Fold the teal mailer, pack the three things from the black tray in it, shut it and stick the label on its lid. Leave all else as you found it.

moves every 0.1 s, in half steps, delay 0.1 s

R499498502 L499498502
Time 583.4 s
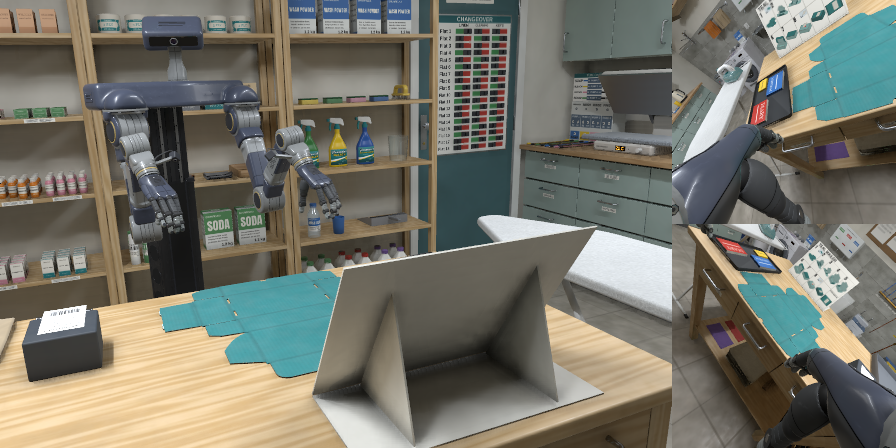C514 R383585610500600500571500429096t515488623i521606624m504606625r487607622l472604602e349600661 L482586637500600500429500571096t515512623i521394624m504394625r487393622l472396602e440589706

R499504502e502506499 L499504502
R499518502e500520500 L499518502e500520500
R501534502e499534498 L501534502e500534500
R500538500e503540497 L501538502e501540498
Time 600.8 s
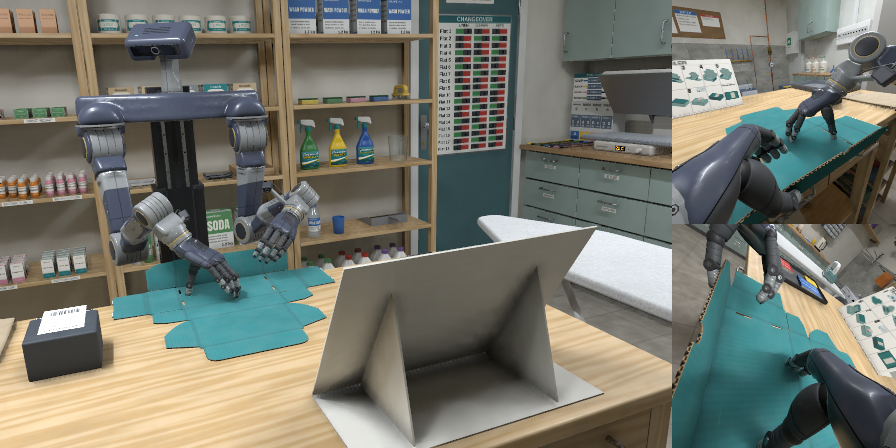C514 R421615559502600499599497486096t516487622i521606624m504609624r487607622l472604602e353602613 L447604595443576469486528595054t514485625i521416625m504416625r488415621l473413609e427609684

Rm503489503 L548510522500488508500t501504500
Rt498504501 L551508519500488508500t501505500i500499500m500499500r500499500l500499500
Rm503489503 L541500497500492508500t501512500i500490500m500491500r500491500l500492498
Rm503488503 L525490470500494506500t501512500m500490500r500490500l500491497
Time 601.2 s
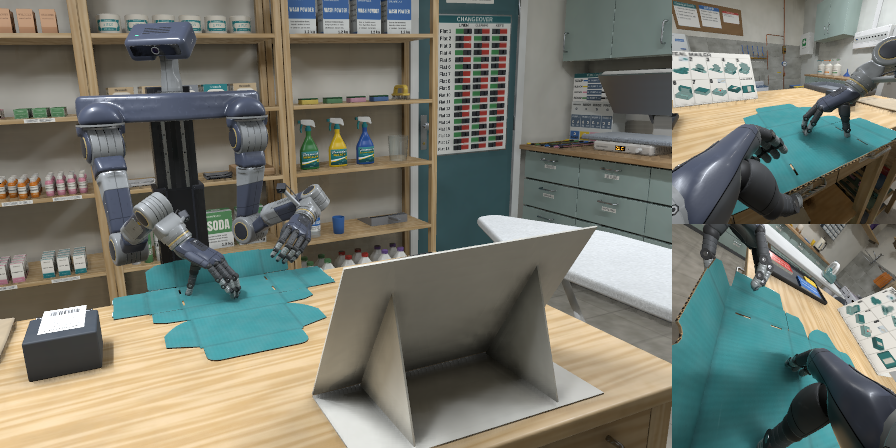C514 R421615559503600499599497486096t516487623i521606624m504609625r487607622l472604602e353602613 L457606600441572464476527593059t514489625i521416625m504416625r488415621l473413609e426609683

L517486456500492506500i500492500
Rt498505501m503487502 L516488454500492506500
L512492455499492502500t500509499i500491500m500491500r500491500l499493497
Rt498506501 L508494454498490501500t500513497i500491499m500487500r500490500l499491495
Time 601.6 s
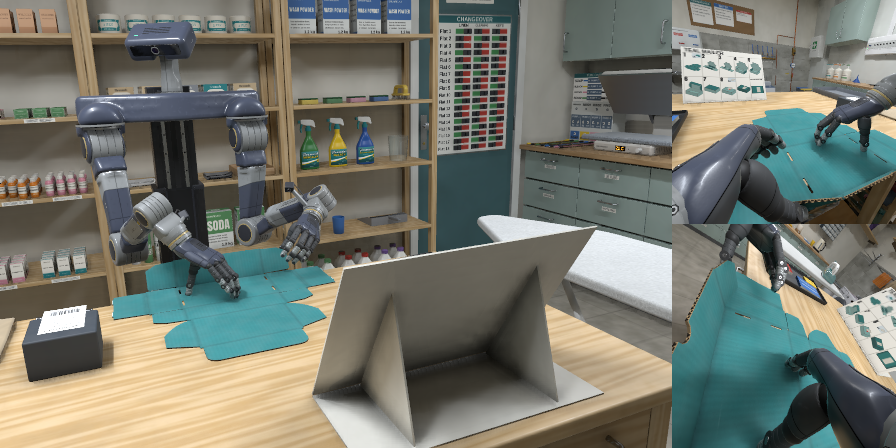C514 R421615559503600499599497486096t515487623i521606624m504608625r487607622l472604602e353602613 L462604592439569461470525592082t515503624i521406625m504406625r487405621l473404606e430609676

Rm503486502 L506494453500490500500t500512497r500492500
Rt498507502 L503494451500490500500t500507498i500496499r500494500l500496498
Rt498508502 L491496451r500497500l500499500
Rt498509502m502486502 L474500451t499497501
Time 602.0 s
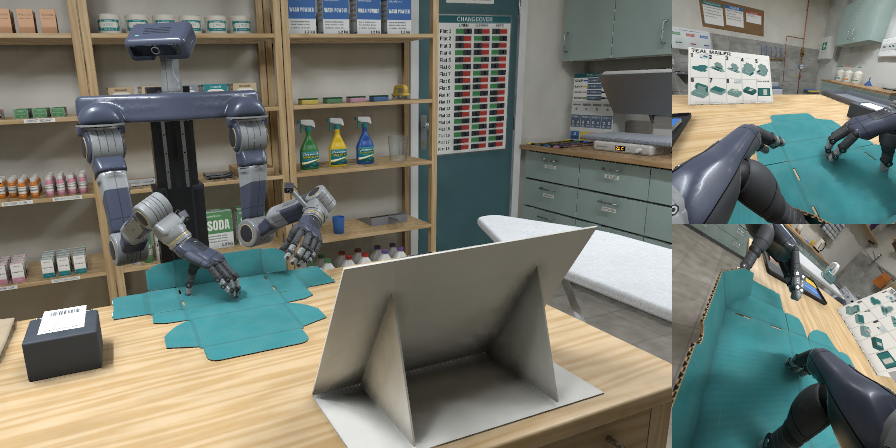C514 R421615559503600499599497486096t515487622i521606624m504608625r487607622l472604602e353602613 L464602581441568457463525590096t516520620i521400626m504393625r487395622l471395602e433609672

Rm502486502 L458500460t500495502
Rt499510502 L448498471t500493502
L462498483t501493503
Rt499509502m502485502 L484498494t501494502
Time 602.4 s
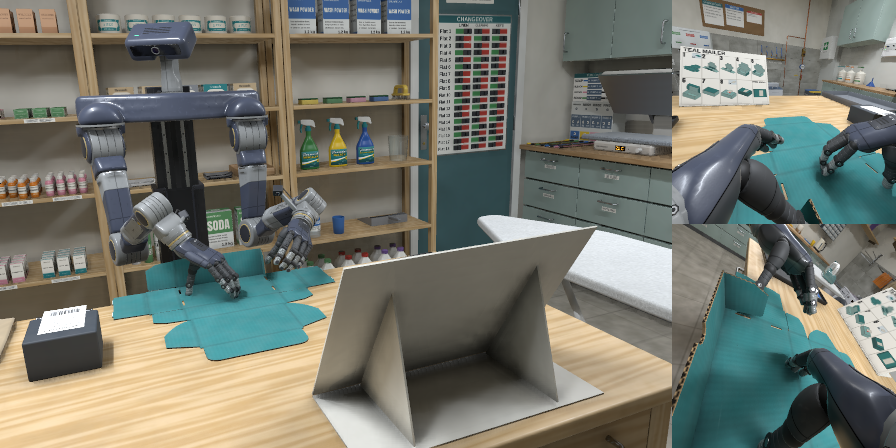C514 R421615559503600499599497486096t515488622i521606624m504607625r487607622l472604602e353602613 L456602573441568456463525589096t514517621i521396625m504393625r487393622l472395602e433609671

Rt499507501
Rt498505501 Lt502497501
Rt498504500m501486502
hold
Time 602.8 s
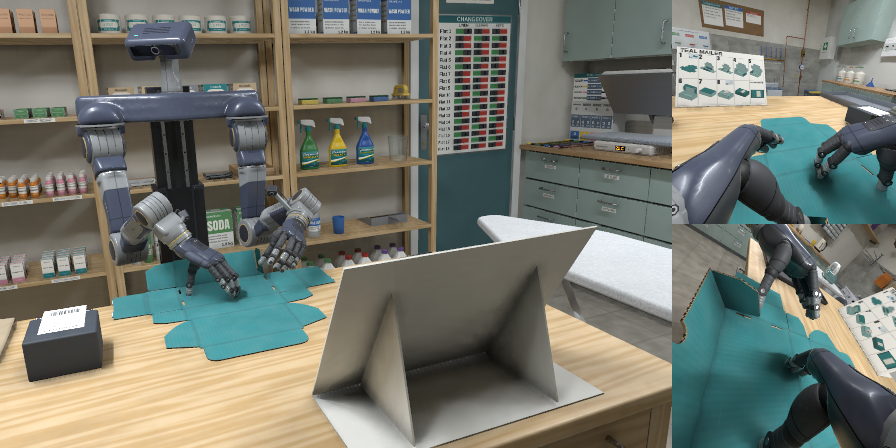C514 R421615559503600499599497487096t515489623i521606624m505606625r487607622l472604602e353602613 L454602572442568456463526589096t514511623i521396625m504393625r487393622l472395602e432609672

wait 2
Lt501500500
Rt499504501m500486503
hold
Lt501500499
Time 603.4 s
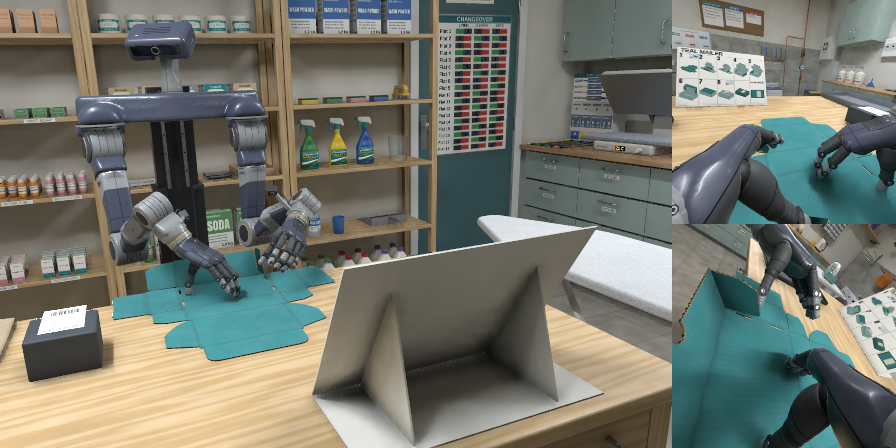C514 R421615559503600499599497487096t514489622i521606624m505606625r487607622l472604602e353602613 L454602572442568456463526589096t515511623i521396625m504393625r487393622l472395602e432609672

Rt500504501m501487502 Lt501499500
Rm501488502 Lt501498500
Lt501497501
R493510506 L506486498507500504500t501506497i500489494m500491495r500492495l501495496
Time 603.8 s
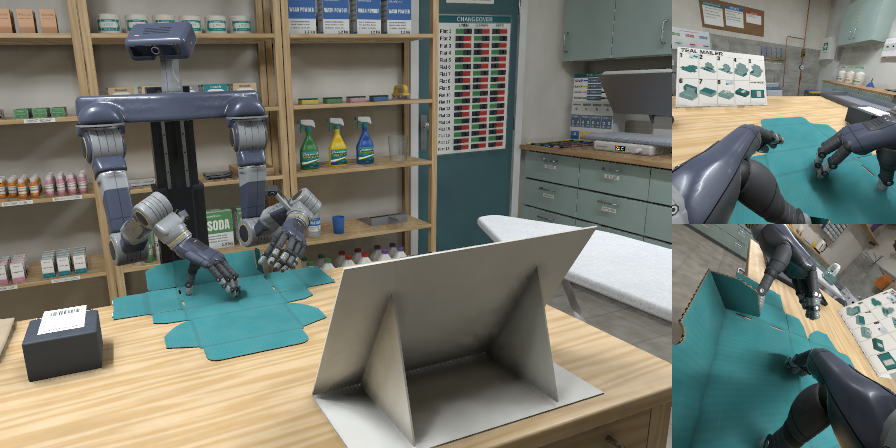C514 R421615559503600499599497487096t514488622i521606624m504605626r487607622l472604602e353602613 L454602572442568456463526589096t516510623i521396625m504393625r487393622l472395602e432609672

R492490508t501504501 L515462496518502514500t500513493i500482489m500483489r500483489l500485488
R495472514504504507500m501489501 L531450493526502520500t500519485i500477484m500480486r500479485l498482484
R499458519504508505500t501498500m500499500 L546456494529502523500t502518482m500487489
R501456525504516507500t500497500m499509498 L559468494529502523500t499514488i500490491m500491492r500491492
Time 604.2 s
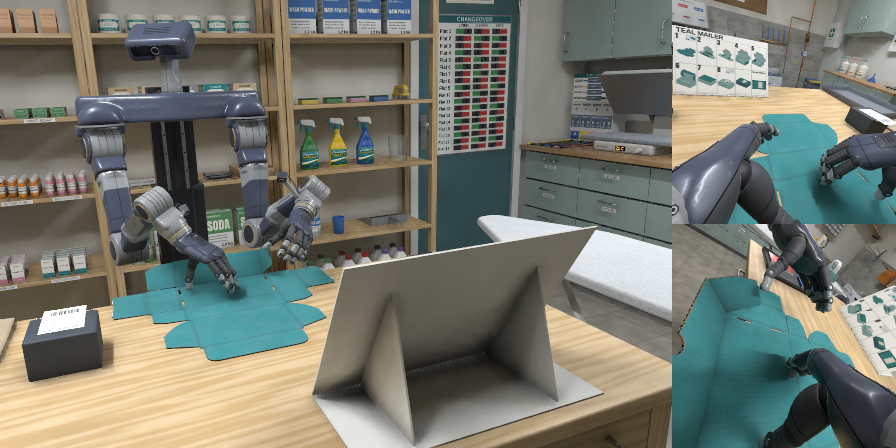C514 R421611561500600501599500485093t515492623i521606624m505594627r487607622l472604602e353601612 L459594571433567466462508592096t514522615i521377613m504375614r487375610l471381590e437607661

R503458526505528509500t500497500m499511498 L564482491529504523500t507514491l499496495
R504460530507534510500t500498500m499509498 L565492488529504521500t511512493l499497496
R503466534509536510500 L568500490529504521500t509511493
R502470537509536510500m500502500 L568508490529502521500
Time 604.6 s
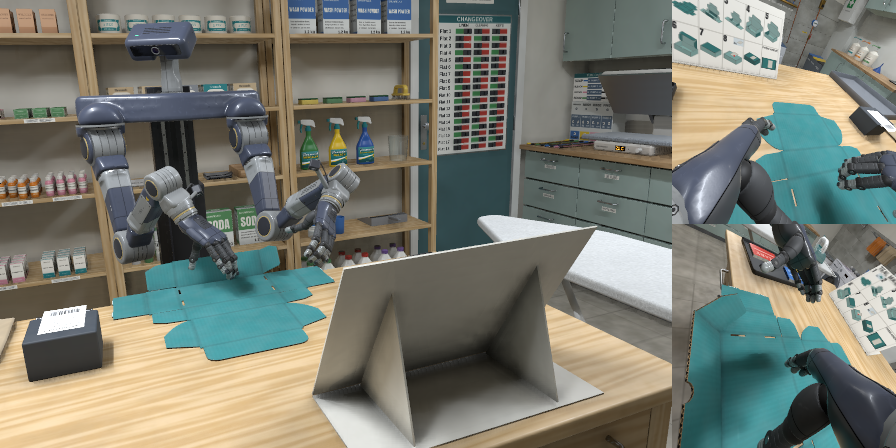C514 R421602567494600506593507465096t515488623i521606624m504605625r487607622l472604602e357600612 L473591569421559483465481592096t514535607i521370607m504369608r487369604l470377586e451598645

R502472539507536510500e527492509 L566516490529502521500
R501476541507536510500 L556524491524502518500t500500499
R501484548507534510500 L542536488518502512500
R501488549508534508500 L526536489514496513500t500493506i500509507m500509507r500508508l502508509
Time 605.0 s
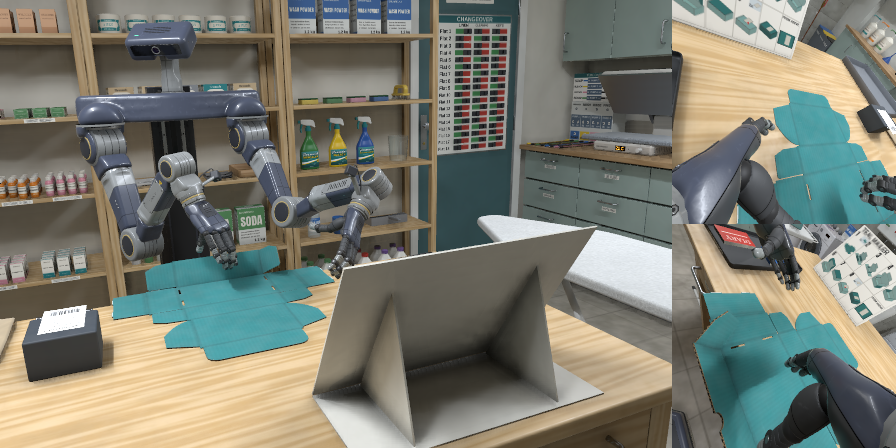C514 R422597576489598514579517441096t515488623i521606624m504607625r487607622l472604602e362598613 L486595567412548495472458586096t515536606i521370607m504369608r487369604l470377586e465586637

R502492545508536508500 L511522495516486519500t500488510i500513510m500512510r500512510l502511511
R502496539507532509500e533494530 L504508499514482521500i500513510m500512510r500512510l502512511
R503500534506526507500e555494572 L502502499511484518500t500492506i500512508m500512508r500513509l500512509
R503504534506524507500e559490594 L502500499511486516500t500494504i500512508m500512508r500512508l500511507
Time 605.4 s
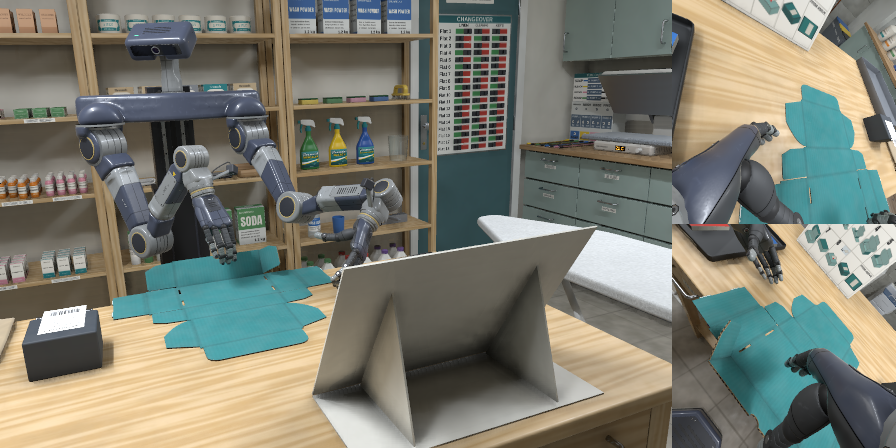C514 R423596585488597522561524425096t515488623i521606624m504607625r487607622l472604602e367597618 L489599566407535492472445579096t515526615i521383617m504381618r487381614l472389598e468582636

R500512537507524509500e543488581 L502502501511486518500i500512506m500512506r500513506l500512507
R500520537507530510500e525492568 L502504501514482521500t500496502i500513505m500512504r500514503l500505503
R499530535505530511500e511498553 L502506499517480524500t500495502i500515502m500512501r500513501l500503502
R498536532504520507500e493506535 L501504498516480527500t500491504i500503500m500506500r500506500
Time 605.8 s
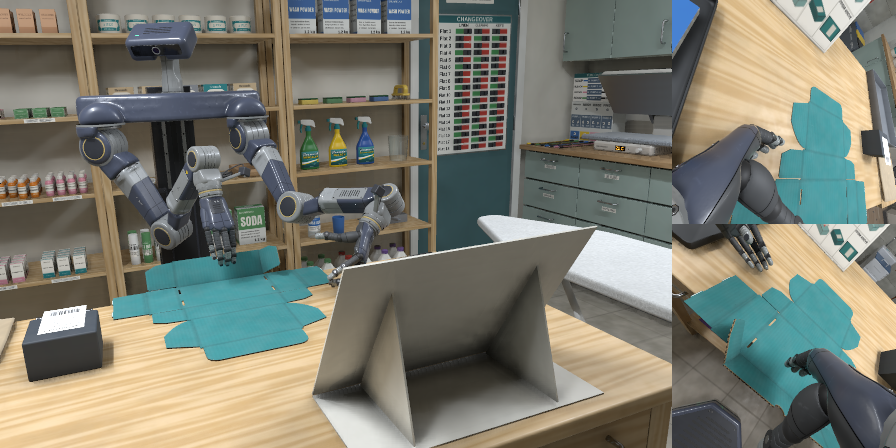C514 R423599594488595530542532415096t515488623i521606624m504607625r487607622l472604602e376596636 L490599565404522483472433569096t515520619i521401626m504396625r487398621l472403606e469582636

R498538521503512503500 L502504499515480525500t500491504m500505500r500505500
R497534511 L504504501517480524500t500490504i500500499m500505500
R498530507 L504502501514484521500t500491502
R497526505 Lt500492501i500503500
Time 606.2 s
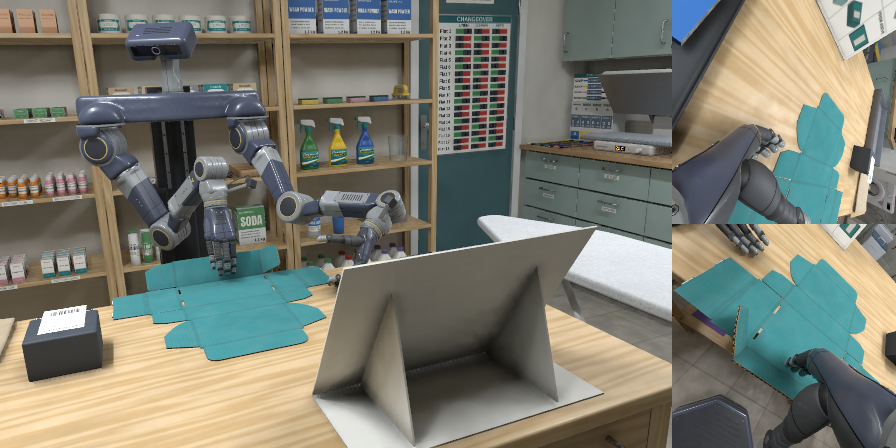C514 R423607598487594532534535413096t515488623i521606624m504607625r487607622l472604602e373598641 L492600564405506470477421556090t515509624i521404625m504404625r487404621l472404606e468583636

R497520503 Lt500497500
R497514503 Lt500494501i500503500m500501500
R497510503 Lt500498500i500501500m500500501
R497510503 L498498501500500500500t500498500
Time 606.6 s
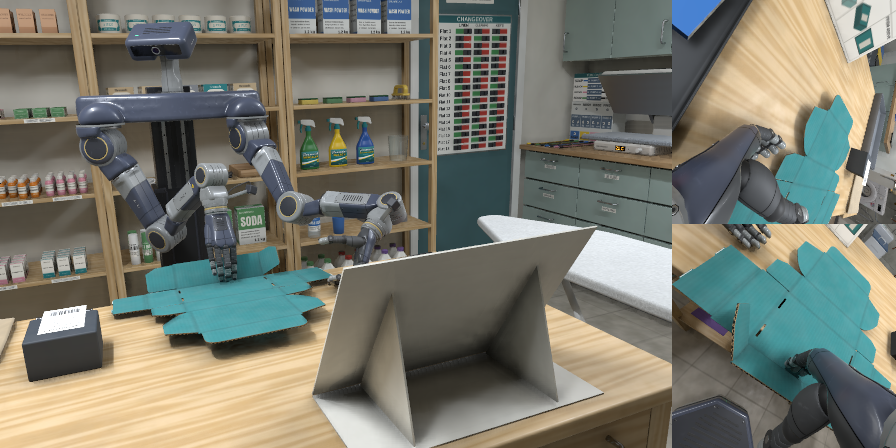C514 R423611598488594532534534412096t515488623i521606624m504607625r487607622l472604602e370600642 L492600564405504468478419555080t515502625i521407625m504406625r487405621l472404606e468583636

R499510504 Lm500499500
R499510504 Li500499500
R499506502
hold
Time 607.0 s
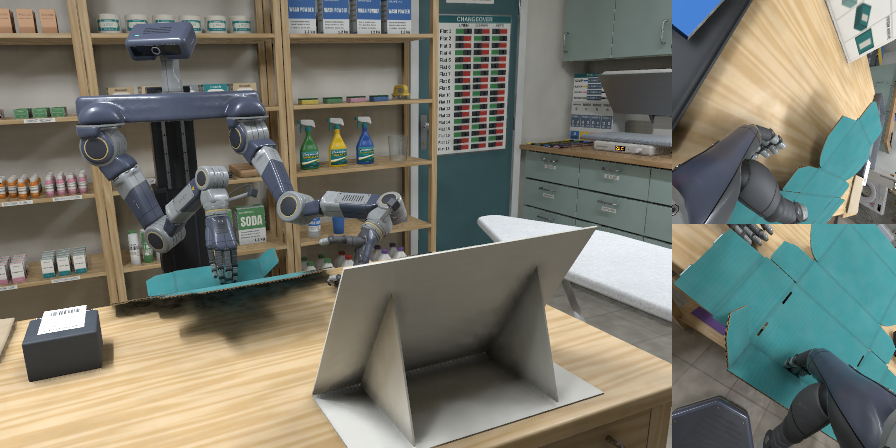C514 R423613599488594532534534412096t515488623i521606624m504606625r487607622l472604602e369600642 L492600564405504468478419555080t515501624i521406625m504405625r487405621l472404606e468583636

hold
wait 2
L497498503
L493496504
hold
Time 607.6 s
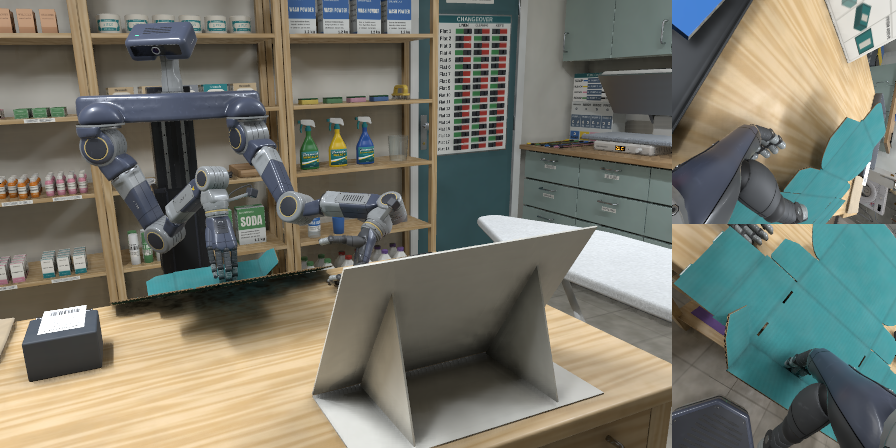C514 R423613599488594532534534412096t515488623i521606624m504606625r487607622l472604602e369600642 L492600565405504468478419555081t515501624i521406625m504405625r487405621l472404606e468583637

hold
Rm501501500 L494498500
L471500492
Rm501502501 L443502482
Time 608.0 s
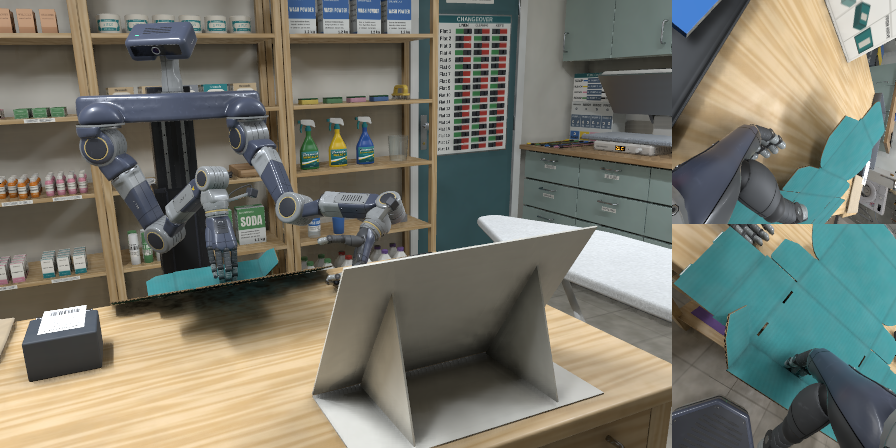C514 R423613599488594532534534412096t515488623i521606624m504606625r487607622l472604602e369600642 L491599564405504468478419555081t515501624i521406625m504405625r487405621l472404606e468583637

L433500477
L435498476
Rm500502500 L435498476
L432500479
